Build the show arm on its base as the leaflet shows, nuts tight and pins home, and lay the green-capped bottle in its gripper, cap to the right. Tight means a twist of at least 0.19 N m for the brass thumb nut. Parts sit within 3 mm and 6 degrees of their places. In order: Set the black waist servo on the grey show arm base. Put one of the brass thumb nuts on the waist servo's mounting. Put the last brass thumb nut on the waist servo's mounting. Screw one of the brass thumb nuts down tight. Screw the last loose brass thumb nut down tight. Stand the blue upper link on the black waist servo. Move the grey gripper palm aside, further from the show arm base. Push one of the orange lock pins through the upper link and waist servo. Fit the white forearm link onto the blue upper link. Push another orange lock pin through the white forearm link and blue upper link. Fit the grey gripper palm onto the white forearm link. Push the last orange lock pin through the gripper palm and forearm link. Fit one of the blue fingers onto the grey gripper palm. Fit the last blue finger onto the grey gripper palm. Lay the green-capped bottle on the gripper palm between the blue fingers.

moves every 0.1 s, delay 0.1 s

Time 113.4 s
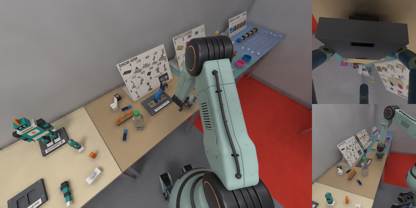C554 R564675391545566560445467577096t500444646i540526648m445532647e538551328

R500505500
R500505500
R500505500
R500504500
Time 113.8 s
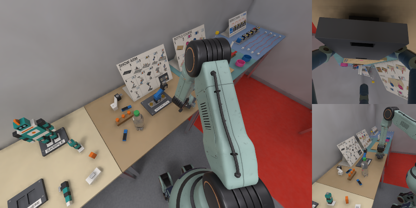C554 R564677391545565561445466577095t500444646i540526648m445532647e538553329

R500499500
hold
hold
hold
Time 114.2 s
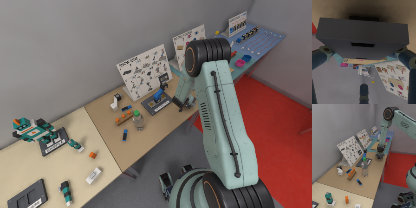C554 R564677391545566561445467577095t500444646i540526648m445532647e538553329

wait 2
Rt500489500i511507500
Rt500484498i518510498
Rt500480497i518510498
Rt500493499i512506498
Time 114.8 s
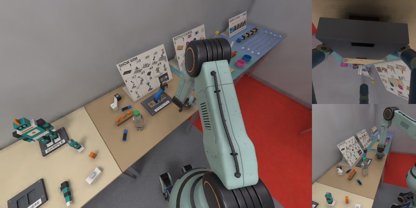C554 R564677391545566561445466577107t500436646i548531648m445532647e538553329

Rt500505502i502499500
Rt500509502i498497500
Rt500507501i497496500
hold
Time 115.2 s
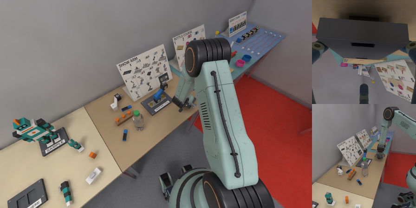C554 R564677391545566561445466577116t500433646i557534647m445532647e538553329

hold
R497491496
R495482493t500501501
R494478492
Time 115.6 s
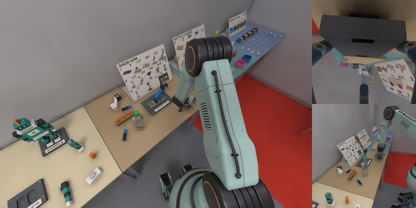C555 R563675390545566561445466577112t500436646i556532646m445532647e538552328

R495481493
R497489496
hold
hold
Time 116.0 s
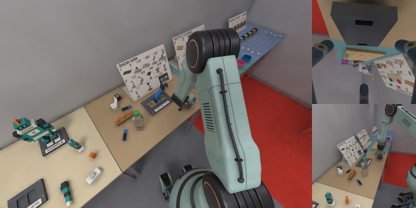C554 R561668388545566561445466577111t500437647i556532646m445532647e537545324

hold
R495487499501500501500t500511500i489494500m510494500
R488473498502499503500
R482463500505498506500i489494500m510494500
R477457502507497509500t500504500i489494500m510494500
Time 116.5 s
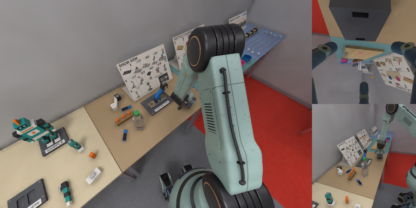C555 R559663388543566562446464576095t500445647i548528646m452528647e536540320

R475454503508496510500t500503500i489494500m510494500
R474453502508495511500t500505500i490494500m510494500
R475454499507495511500t500508500i490494500m511494500
R475454496507495511500t500511500i491494500m511494500
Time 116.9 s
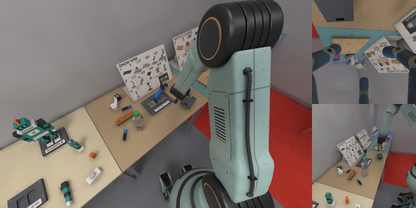C554 R548643389530563571448448568073t500450647i536521647m463521647e537526306

R475453493507495511500t500512500i496497500m505497500
R476454490507495511500t500513500i496498500m504498500
R477454487506495512500t500504499i494497499m506496498
R477456485505495512500t500511496i483490494m517490494
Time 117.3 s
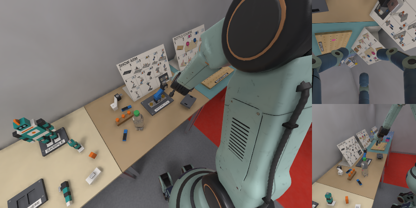C554 R538625386516560578452435559053t500463647i529516647m472517647e541514288

R474458483505494513500t500505499i496498499m504497499
R469465484503493513500t500510498i493496497m507496497
R462484492497493514500t500497502i509505503m491505503
R455504503491493514500
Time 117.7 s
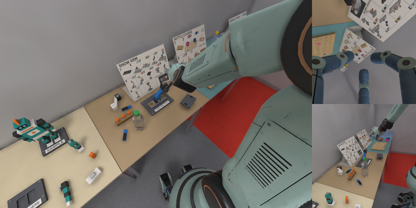C554 R525605379496555584462422550030t500474645i518511644m482510644e545507270

R452518509487494512500
R453525509486495510500
R454527505485496508500
R454528502484496507500
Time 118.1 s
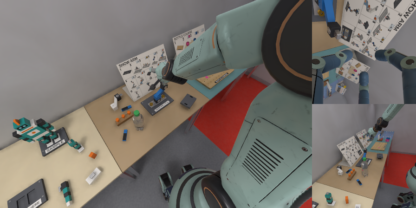C555 R505610380479566573472425560044t500470647i526515646m474515646e542509277

R454526500484496507500
R457525498485496505500
R457524496485497504500
R458524493484498504500
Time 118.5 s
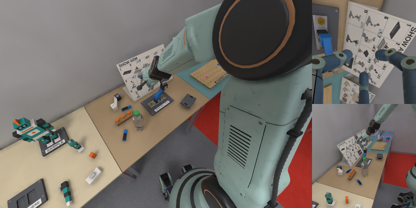C555 R486623379469578555475438574045t500469647i526515646m474515647e535515288

R458526490484497503500
R460527488484498502500
R464528486483499500500
R470529485483500497500
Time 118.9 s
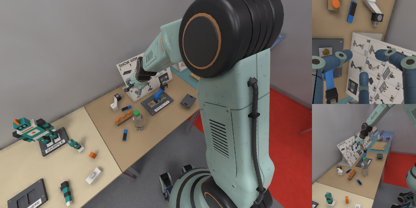C554 R468634375465587534474456586045t500469647i526515646m474515647e526523298

R475531485485502495500
R480531485486503492500
R485530485487504490500
R489529487489505488500
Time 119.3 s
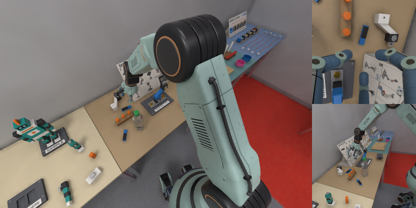C554 R457647367473595513474479594045t500469647i526515646m474515647e515533305

R492529489492506487500
R495531491494506486500
R497531493496505488500
R498526495498503492500
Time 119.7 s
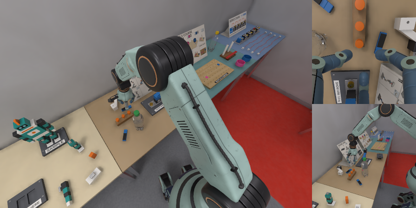C554 R454660362492600502480497598045t500469647i526515646m474515647e505545310

R499519497
R500510499500501499500
hold
hold
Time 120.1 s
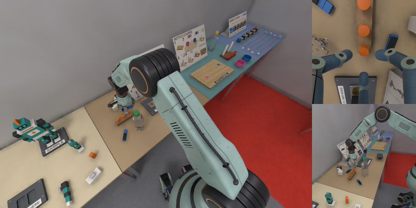C554 R454669361500600500483500599045t500469647i526515646m474515647e501552312

R500508500t500502500i498499500m502499500
R500517500t500505500i496498500m504498500
R500520500t500505500i496498500m504498500
R500518500t500505500i496498500m504498500
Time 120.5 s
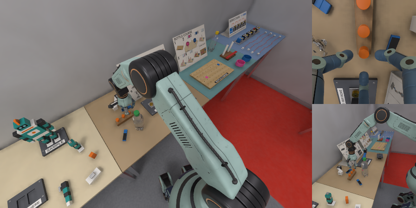C554 R454673361500600500483500599041t500472647i525514646m475514647e500554313

R500515500t500505500i496498500m504498500
R500511500t500505500i496498500m504498500
R500506500t500505500i496498500m504498500
Rt500505500i496498500m504497500
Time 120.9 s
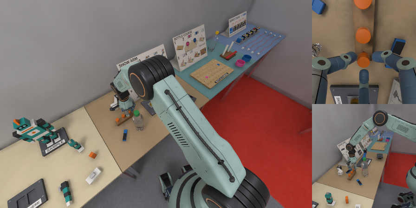C554 R454679361500600500483500599029t500478647i520512646m480512647e499559314

Rt500505500i496498500m504497500
Rt500505500i496497500m504497500
Rt500505500i496497500m505498500
Rt500501499i498499499m502499499
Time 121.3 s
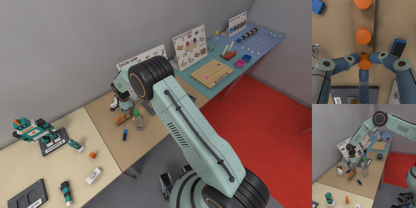C554 R454680361500600500483500599020t500484647i516510647m484509647e498559314

Rt500507496i491495495m508495495
Rt500512493i484491490m515491490
Rt500515492i481489488m519489488
Rm518490490
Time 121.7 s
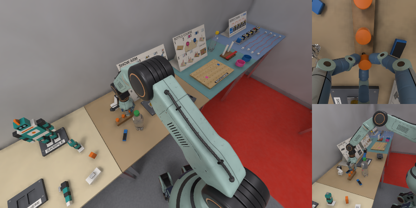C554 R454680361500600500483500599017t500485646i515509647m485508646e498559314

R500500500i482489489
R500499500
R499487500
R499471501
R498458502
